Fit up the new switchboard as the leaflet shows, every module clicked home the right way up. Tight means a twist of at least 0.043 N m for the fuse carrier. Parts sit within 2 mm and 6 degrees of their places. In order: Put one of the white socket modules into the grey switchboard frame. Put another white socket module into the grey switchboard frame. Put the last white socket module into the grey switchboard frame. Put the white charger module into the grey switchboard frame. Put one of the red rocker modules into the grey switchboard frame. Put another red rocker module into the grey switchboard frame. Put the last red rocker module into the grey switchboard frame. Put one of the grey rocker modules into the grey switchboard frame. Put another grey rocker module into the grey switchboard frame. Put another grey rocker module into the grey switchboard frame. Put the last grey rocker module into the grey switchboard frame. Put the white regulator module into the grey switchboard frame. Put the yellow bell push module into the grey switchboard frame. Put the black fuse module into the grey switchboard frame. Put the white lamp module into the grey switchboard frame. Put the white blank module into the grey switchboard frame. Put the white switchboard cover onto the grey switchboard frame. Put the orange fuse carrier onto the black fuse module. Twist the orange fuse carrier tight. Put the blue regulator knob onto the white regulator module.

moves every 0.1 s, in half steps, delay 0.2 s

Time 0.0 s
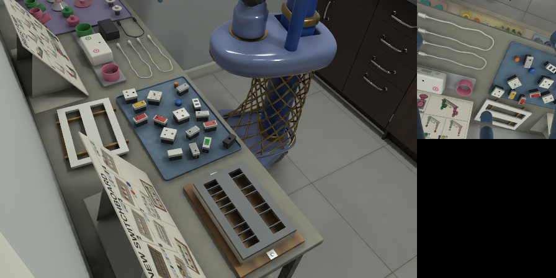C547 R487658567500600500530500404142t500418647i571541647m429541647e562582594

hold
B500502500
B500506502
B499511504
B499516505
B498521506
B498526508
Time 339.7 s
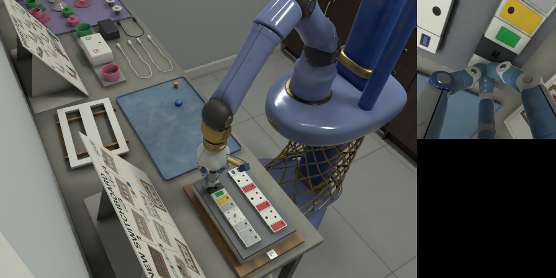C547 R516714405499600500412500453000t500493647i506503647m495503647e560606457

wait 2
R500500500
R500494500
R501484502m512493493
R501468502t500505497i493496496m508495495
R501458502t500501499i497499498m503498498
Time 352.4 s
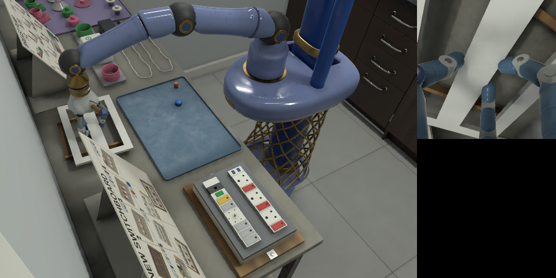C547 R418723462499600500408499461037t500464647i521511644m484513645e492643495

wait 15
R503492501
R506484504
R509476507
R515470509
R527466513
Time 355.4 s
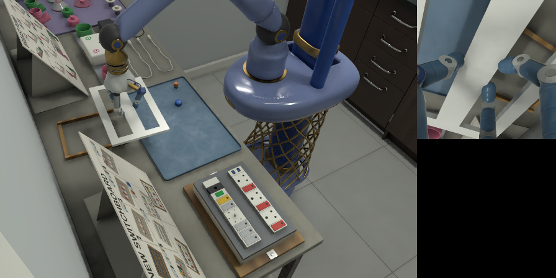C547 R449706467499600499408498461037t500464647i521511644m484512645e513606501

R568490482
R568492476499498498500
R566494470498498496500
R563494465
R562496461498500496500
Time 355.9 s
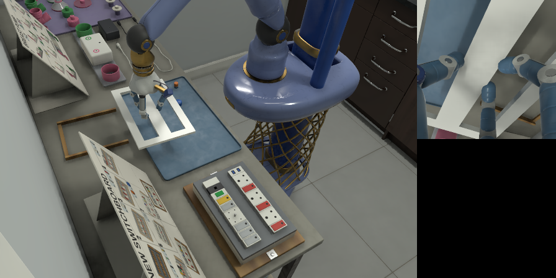C547 R468703461500600498408499460037t500464647i521511644m484512645e524597502

R561500459497498497500
R560502457497498497500
R558500456
R555500455498498496500
R554502453497498497500
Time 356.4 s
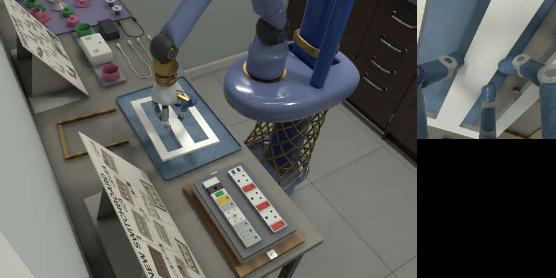C547 R485703450502600496409500459037t500464647i521511644m484512645e532594500

R553502452497498497500
R552500448497498497500
R551500446497498497500
R550500444
R548500445497498497500
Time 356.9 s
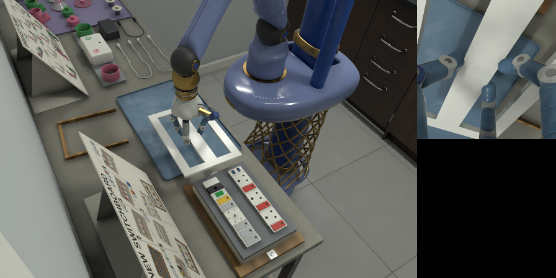C547 R500704436504600494410501457037t500464647i521511644m484512645e536594495

R547500446
R547502446497498497500
R546504444t500522492m503484495
R543504443
R541504442497498499500
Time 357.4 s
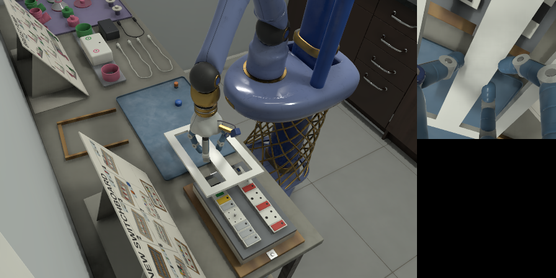C547 R514704420506599492410502456037t500464647i521511644m484512645e539596488

R539504443
R539506443497500499500
R539506443497500499500
R533506445
R528504449497500499500
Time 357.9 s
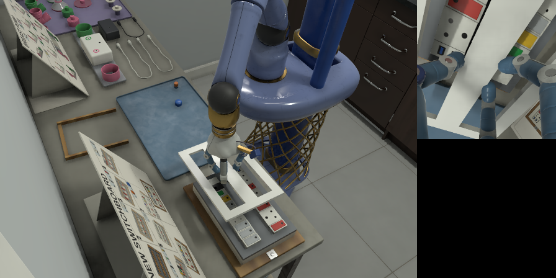C547 R525706404507599491411502455037t500465647i521511644m484512645e541601478

R523504456
R519506464
R516506471
R513504479
R509502485
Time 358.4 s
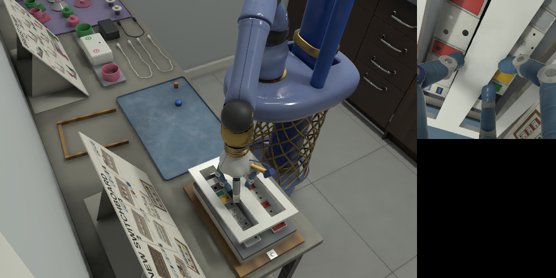C547 R532708391508599490411502455037t500465647i521511644m484512645e543608469

R504500490
R502500495
R502498499497498499500
hold
R498498501500500500500
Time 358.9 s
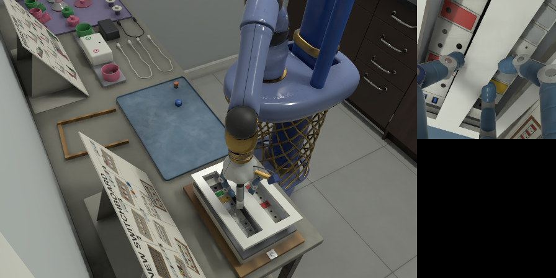C547 R534708388508599490411502455037t500465647i521511644m484512645e544611466

hold
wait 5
R499498503
hold
hold
hold
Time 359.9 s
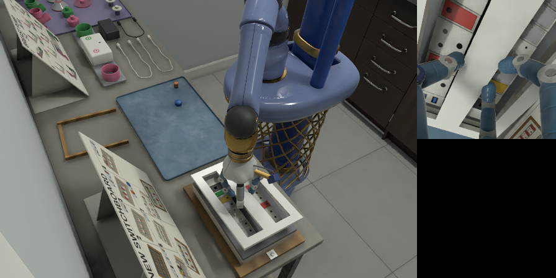C547 R534708388508599489411502455037t500465647i521511644m484512645e544610467

R500502500
R500504500499498498500
R501504502
R501506502499500498500
R503506501
R500506500
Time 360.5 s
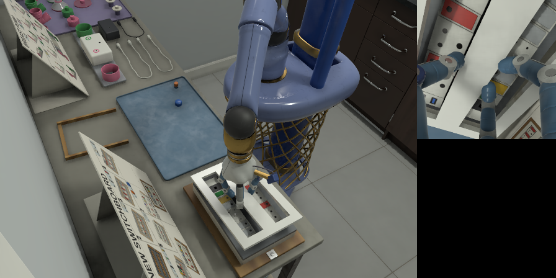C547 R534709388509599489411503454037t500465647i521511644m484512645e543610467

R500504500
hold
hold
hold
R500500500
